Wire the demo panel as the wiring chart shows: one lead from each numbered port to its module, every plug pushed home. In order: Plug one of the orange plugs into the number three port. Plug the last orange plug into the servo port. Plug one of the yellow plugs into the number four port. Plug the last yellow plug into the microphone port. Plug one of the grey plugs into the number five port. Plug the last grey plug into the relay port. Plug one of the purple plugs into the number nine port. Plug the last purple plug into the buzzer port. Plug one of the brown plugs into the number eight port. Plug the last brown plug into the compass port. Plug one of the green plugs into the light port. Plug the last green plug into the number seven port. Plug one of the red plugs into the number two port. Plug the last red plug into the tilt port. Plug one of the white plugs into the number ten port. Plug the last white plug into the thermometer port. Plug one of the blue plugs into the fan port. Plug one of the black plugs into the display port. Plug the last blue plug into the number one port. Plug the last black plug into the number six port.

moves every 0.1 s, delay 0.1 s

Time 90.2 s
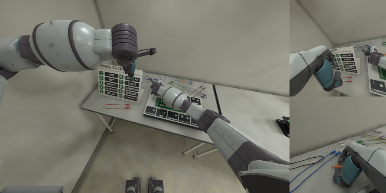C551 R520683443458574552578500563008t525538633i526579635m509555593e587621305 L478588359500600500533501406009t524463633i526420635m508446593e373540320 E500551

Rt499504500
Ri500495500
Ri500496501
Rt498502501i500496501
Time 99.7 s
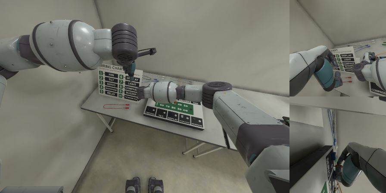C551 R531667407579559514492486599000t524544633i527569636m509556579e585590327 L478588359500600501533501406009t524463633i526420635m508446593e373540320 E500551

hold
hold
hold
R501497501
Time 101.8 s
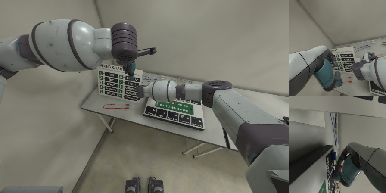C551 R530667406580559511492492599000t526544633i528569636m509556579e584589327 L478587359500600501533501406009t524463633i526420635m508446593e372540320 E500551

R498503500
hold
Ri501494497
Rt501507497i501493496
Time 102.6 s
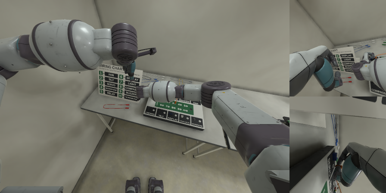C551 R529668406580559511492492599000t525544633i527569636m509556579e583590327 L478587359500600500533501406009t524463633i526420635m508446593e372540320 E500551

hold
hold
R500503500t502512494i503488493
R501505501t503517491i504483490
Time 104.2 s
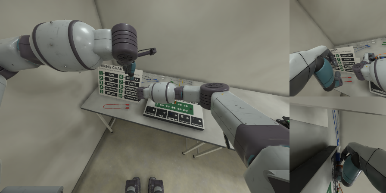C551 R530671407580559512492491599000t523544633i528570636m509556579e583592327 L478588359500600501533501406009t524463633i526420635m508446593e373540320 E500551

R499501500
hold
hold
hold
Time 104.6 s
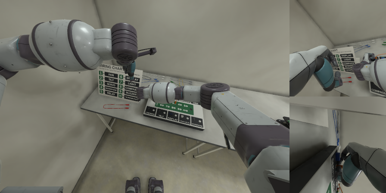C551 R530671406580559511492491599000t523545633i528570636m509556579e583592326 L478587358500600500533501406009t524463633i526420635m508446593e372540320 E500551

hold
hold
Rt502509496i502490495
Rt500501500i500499500
R499501500500500500500t500499500i500501500
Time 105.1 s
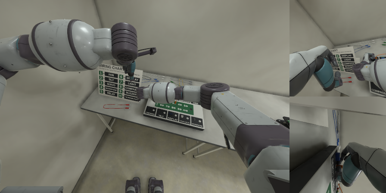C551 R530671407580559511492491599000t523544633i529570636m509556579e583592327 L478587359500600501533501406009t524463633i526420635m508446593e372540320 E500551

hold
R501498500t500498500i500502500
R502495500e501494502
R502493501t500495500i499506500m500500501
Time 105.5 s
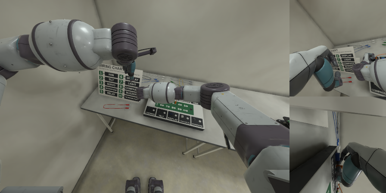C551 R530670406580559511492491599000t523543633i528571636m509556579e583592326 L478587359500600500533501406009t524463633i526420635m508446593e373540319 E500551

R501492501i498507499m500499506
R501493499t501496500i499505499m500498509
R502493500t501499500i499501499m500498509
R502493500t501501500m500500507
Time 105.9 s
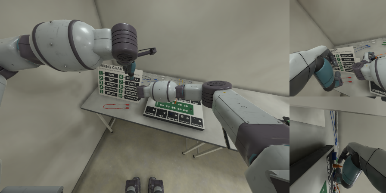C551 R530667407580559512492491599007t524538633i527578636m509554586e584590327 L478588359500600501533501406009t524463633i526420635m508446593e373540320 E500551

R502494500m500501505
R501496500
R501498500
hold
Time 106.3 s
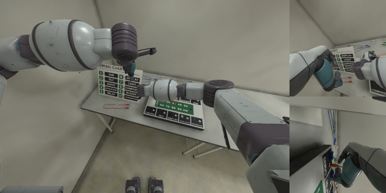C551 R531665407580559511492491599006t524539633i526577635m509554592e585588327 L478587359500600501533501406009t524463633i526420635m508446593e372540320 E500551

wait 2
Rt500503500i500497500
Rt500504500i501495500
Rt500504500
Rt500503500i501495500
Rt500503500i500495500
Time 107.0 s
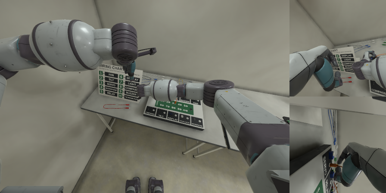C551 R531665407580559511492491599001t524543633i527573635m509555592e586588327 L478588359500600501533501406009t524463633i526420635m508446593e372540320 E500551

Rt500503500i500495500
Rt500504500i500495500
Rt500502498i500498498
Rt501511494i502490494m500500497
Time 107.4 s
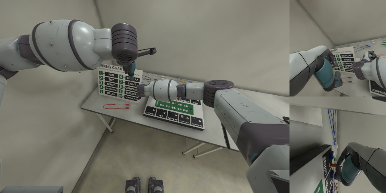C551 R531665407580559511492491599000t524545634i527568636m509555592e585588327 L478588359500600501533501406009t524463633i526420635m508446593e373540320 E500551

Rt502518490i503484490m500499496
Rt503520489i504482489
Rm500500496
Rt503519489i503481488m500500496
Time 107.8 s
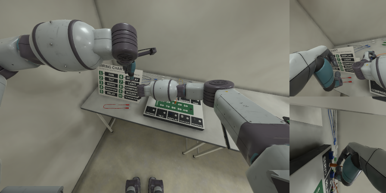C551 R531665407580559511492491599000t524546634i528569636m509554589e585588327 L478588359500600501533501406009t524463633i526420635m508446593e372540320 E500551

R500501500m500500496
R500502500m500500496
R500504500
R500506500m500500496
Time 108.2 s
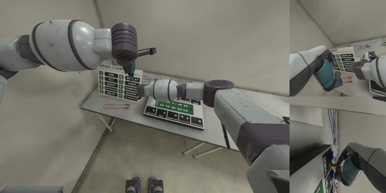C551 R531665407580559511492491599000t524546634i528568636m509554584e585588327 L478588359500600501533501406009t524463633i526420635m508446593e373540320 E500551

R500508500
R499509499499500500500
R499510498m500502498
R499511498
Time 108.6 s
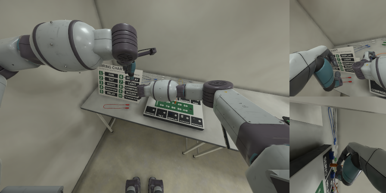C551 R531666408580559511493491599000t522549632i528567635m509554580e585589328 L478588359500600501533501406009t524463633i526420635m508446593e372540320 E500551

R499512498
R499513499
hold
R499514498
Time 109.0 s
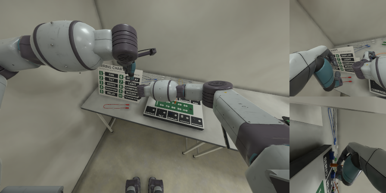C551 R531666408580559512493490599000t522549631i528567635m509556578e585590328 L478588359500600500533501406009t524463633i526420635m508446593e372540321 E500551

hold
R499512498
R499510499
R500508499
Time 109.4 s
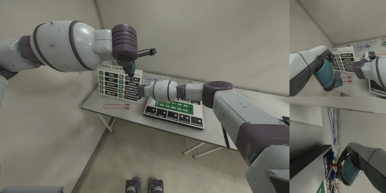C551 R531666408579560512493490599000t521549631i528567635m509556578e585590328 L478588359500600500533500406009t524463633i526420635m508446593e372541321 E500551

hold
hold
hold
hold
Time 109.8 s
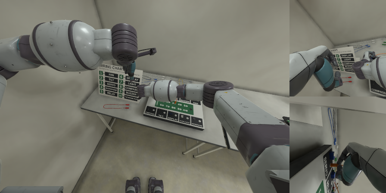C551 R531666408580559512493490599000t522549631i528567635m509556578e585589327 L478588359500600501533501406009t524463633i526420635m508446593e372540320 E500551

hold
R499508498
hold
hold
hold
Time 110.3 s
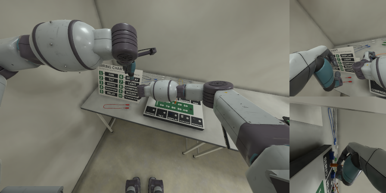C551 R531666408580559512493490599000t522549631i528567635m509556578e585589327 L478587359500600501533501406009t524463633i526420635m508446593e372540320 E500551

Rt505514493i503484490m500500501
Rt504507497i502492495m500499505
Rt503496501i500504499m500500507
Rt502491502i498509500m500498510
Rt502490503i498510501m500500508
Rt504490503i498507501m500500506
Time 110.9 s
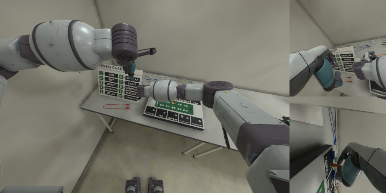C551 R531666407580559511493491599000t520545631i527573634m509554588e585590327 L478587359500600501533501406009t524463633i526420635m508446593e372540320 E500551

Rt504494502i499502500m500500504
R500500501t501499500i500499500
R497498499t500502500
R491495497e494496504
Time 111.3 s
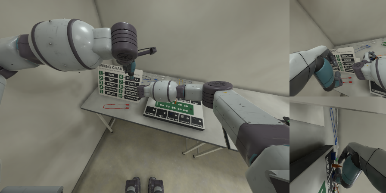C551 R531667407580559511493491599007t525538633i526577635m509554593e585590327 L478587359500600501533501406009t524463633i526420635m508446593e372540319 E500551

R485486498e492492506
R483475498e494489507
R486465498500499501500e502484506
R495455496499497502500e515478504
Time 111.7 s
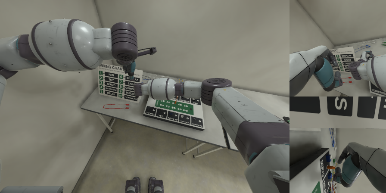C551 R525659406580559512492491599005t525540633i526577635m509554593e583587329 L478587359500600501533501406009t524463633i526420635m508446593e373540319 E500551

R507452493498494505500e533473499
R521458486497491509500e555473489
R532471479496489512500e568478477
R536480478496487513500e572481469
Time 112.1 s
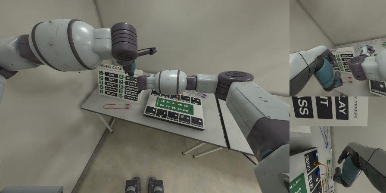C551 R529642402573566518482493598005t525540633i526577635m509554593e596576328 L478587359500600500533501406009t524463633i526420635m508446593e373540319 E500551

R535484479496487513500e568481464
R533490478494487512500
R532491479494487512500
R531493480493487513500
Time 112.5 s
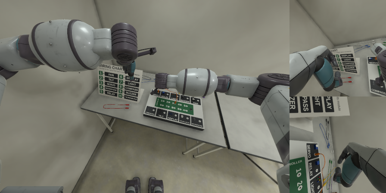C551 R542636393557578526465495594005t525540633i526577635m509554593e623569314 L478587359500600501533501406009t524463633i526420635m508446593e372540319 E500551

R531494480492487513500
R531494481492487513500e546479452
R531495481492487513500e542477452
R530495481491487512500
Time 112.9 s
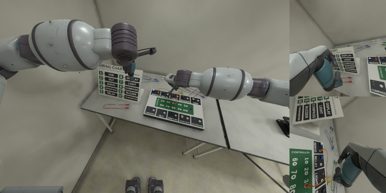C551 R553634385538589526449497586005t525540633i526577635m509554593e643562296 L478587359500600501533501406009t524463633i526420635m508446593e372540320 E500551

R530496479490487512500
R531494480489487512500
R533494479489487512500
R535494478489487511500
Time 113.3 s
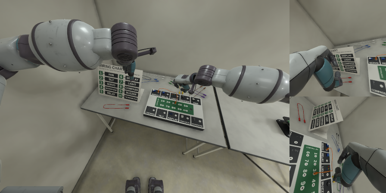C551 R564632376520596519434499575005t525540633i526577635m509554593e657554277 L478587359500600501533501406009t524463633i526420635m508446593e372540319 E500551

R537494477488488511500
R541493474488488510500
R542493473489489509500
R539493474492492506500
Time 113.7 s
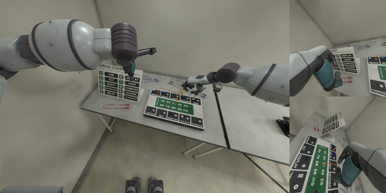C551 R579629366505600506422500562005t525540633i526577635m509554593e664548261 L478587359500600501533501406009t524463633i526420635m508446593e372540319 E500551

R530495479495496504500
R517498489
hold
hold
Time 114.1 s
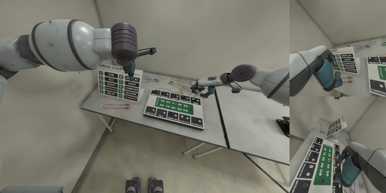C551 R589627359500600501419499558005t525540633i526577635m509554593e667546250 L478587359500600501533501406009t524463633i526420635m508446593e372540320 E500551

hold
hold
hold
R501500499
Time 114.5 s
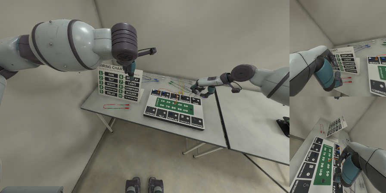C551 R589627359500600500419500558005t525540633i526577635m509554593e667546250 L478587359500600500533501406009t524463633i526420635m508446593e373540319 E500551

hold
R501500500
hold
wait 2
B501498502
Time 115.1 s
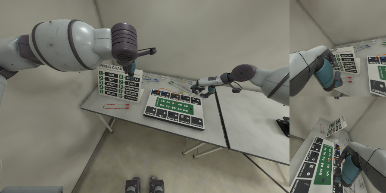C551 R589627359500600500419500558005t525540633i526577635m509554593e667546250 L478587359500600500533501406009t524463633i526420635m508446593e373540319 E500551

B502494505
B504488510
B506483514
R502502501 B508478519
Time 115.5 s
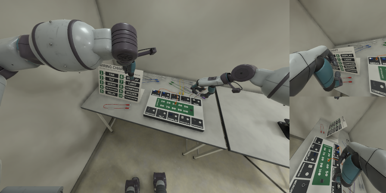C551 R590627359500600501419500558005t525540633i526577635m509554593e667546249 L478587359500600501533501406009t524463633i526420635m508446593e373540320 E500551

B510474522
B512470526
B513467528
B514464530
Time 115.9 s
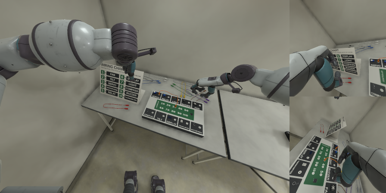C551 R589627359500600500419500558005t525540633i526577635m509554593e666546248 L478587359500600501533501406009t524463633i526420635m508446593e372540320 E500551

B515463532
B515462533
B515461533
B515462533
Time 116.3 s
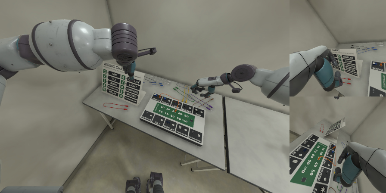C551 R589627359500600500419500558005t525540633i526577635m509554593e665546247 L478587359500600501533501406009t524463633i526420635m508446593e371540320 E500551

B515463532
B514466530
B512468527
B511472524
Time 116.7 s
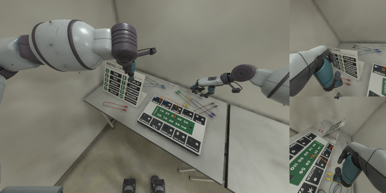C551 R589627359500600500419500558005t525540633i526577635m509554593e665546248 L478587359500600501533501406009t524463633i526420635m508446593e371540320 E500551

B509475521
B507480517
B505485513
B504491508
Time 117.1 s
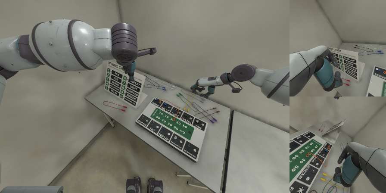C551 R589628359500600500419500558005t525540633i526577635m509554593e666546249 L478587359500600500533501406009t524463633i526420635m508446593e372540320 E500551

hold
hold
hold
hold
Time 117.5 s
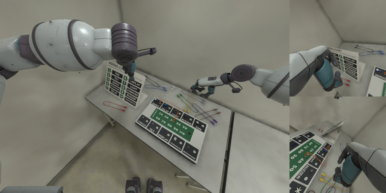C551 R589627359500600500419500558005t525540633i526577635m509554593e667546250 L478588359500600500533500406009t524463633i526420635m508446593e373540319 E500551

hold
hold
hold
hold
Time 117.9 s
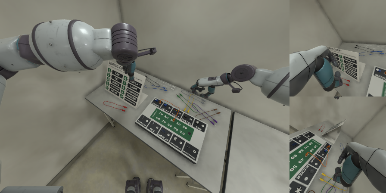C551 R589627359500600500419500558005t525540633i526577635m509554593e667546250 L478587359500600500533501406009t524463633i526420635m508446593e372540319 E500551

hold
R504518507496501503500t500498500i500502500
R508538514492502506500
R511551518488503509500i500502500
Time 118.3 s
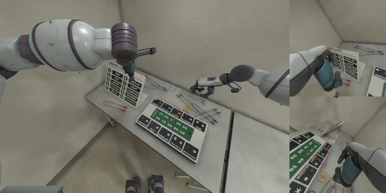C551 R590632361497600497419500559007t524539633i526578635m509554593e667547252 L478587359500600501533501406009t524463633i526420635m508446593e373540320 E500551

R511551520487503510500t500499500
R510550519486503511500
R509549517486503511500e482527537
R510549517487503510500e479529536
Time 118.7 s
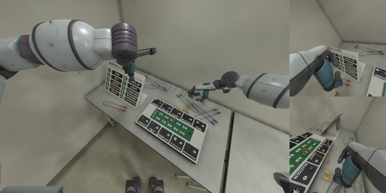C551 R593652367482596478421500562009t524538633i526579635m509554593e662556265 L478587358500600500533501406009t524463633i526420635m508446593e372540319 E500551

R509550516489503509500e477532533
R507545512493502506500e479530526
R504538506e485523516
R502523503500501500500e492512507
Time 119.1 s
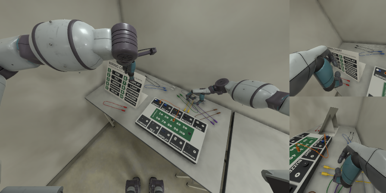C551 R596671372471589465423500564009t524538633i526579635m509554593e653569278 L478588358500600500533501406009t524463633i526420635m508446593e372540319 E500551

R501510500
hold
hold
hold
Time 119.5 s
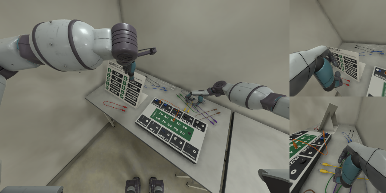C551 R597676373471589466424500565009t524538633i526579635m509554593e651572281 L478587359500600501533501406009t524463633i526420635m508446593e373540320 E500551

hold
hold
R500500500
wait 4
R499500500
hold
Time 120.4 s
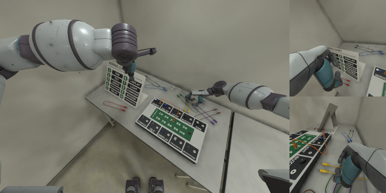C551 R597676373471589466424500565009t524538633i526579635m509554593e651572281 L478588359500600500533501406009t524463633i526420635m508446593e372540319 E500551

hold
hold
R489505496499500500500
R479511492499501500500
R478515491499501500500
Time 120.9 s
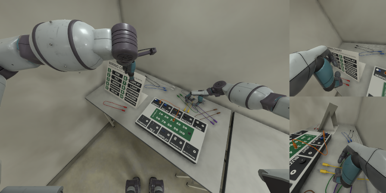C551 R595676372471589466424500565009t524538633i526579635m509554593e650573281 L478587359500600501533501406009t524463633i526420635m508446593e372540320 E500551

R485514493
R492514495
R496513496
R496508495
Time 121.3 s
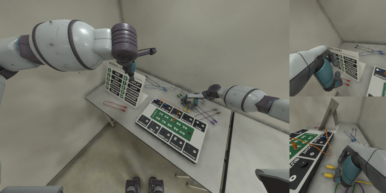C551 R588682369470589465425501566009t524538633i526579635m509554593e650575281 L478588359500600500533501406009t524463633i526420635m508446593e373540320 E500551

R494503493
R494501492
R494501491
R494501491
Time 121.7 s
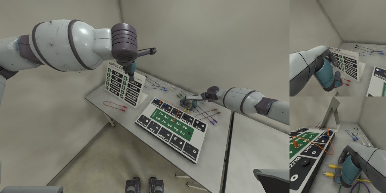C551 R586684367470589465425501566009t524538633i526579635m509554593e650576279 L478587359500600500533501406009t524463633i526420635m508446593e372540319 E500551

R494501492e503496498
R496503495
R497504497
R499504498
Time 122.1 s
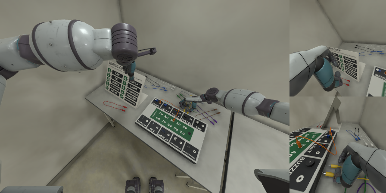C551 R584685364470589465425500566009t524538633i526579635m509554593e651575278 L478587359500600500533501406009t524463633i526420635m508446593e372540320 E500551

hold
hold
Rt499498501
hold
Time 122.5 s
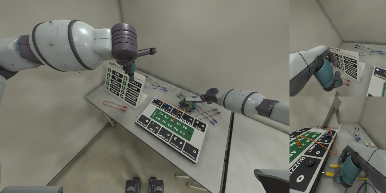C551 R584685363470589465425501566008t524538633i526579635m509554593e651575278 L478588359500600500533501406009t524463633i526420635m508446593e373540320 E500551

hold
R499499499500496501500
R498495498500491501500i499501500
R495495495500487500500t500498501
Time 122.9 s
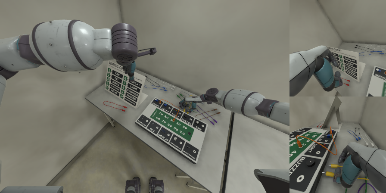C551 R584685363471589465423501564009t524538633i526579635m509554593e651575279 L478588359500600500533501406009t524463633i526420635m508446593e373540320 E500551

R493498492500486500500
R494504493500490500500t501500500
R497507496i500499500
R498508497t501501500
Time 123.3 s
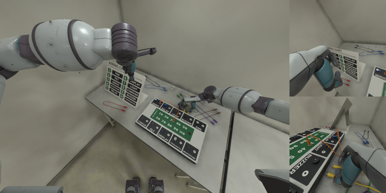C551 R582684361477589461414500550010t523536633i526580635m509554593e649576282 L478587359500600501533501406009t524463633i526420635m508446593e373540319 E500551

R499508496
Rt501500502
hold
hold
